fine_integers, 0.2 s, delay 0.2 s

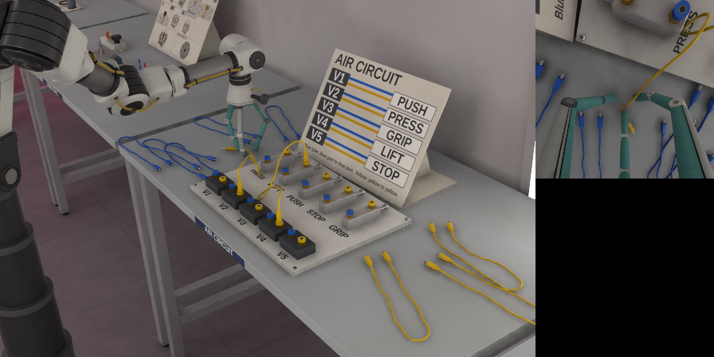R 675 -250 9, 0 0 -100, -71 70 0, 36, tips 0 -24 199, 21 12 199, -22 12 199. Base. Camera -916 -1140 902, 78 41 -48, 43 -90 -7
67487,-25043,920,-12155,28907,35,3646,0,-2447,19944,2126,1218,19932,-2157,1247,19927,0,0,0

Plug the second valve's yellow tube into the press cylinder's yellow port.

66603,-25158,3135,-12401,28807,60,3692,0,-2478,19917,2177,1284,19946,-2169,1233,19921,-4,15,1
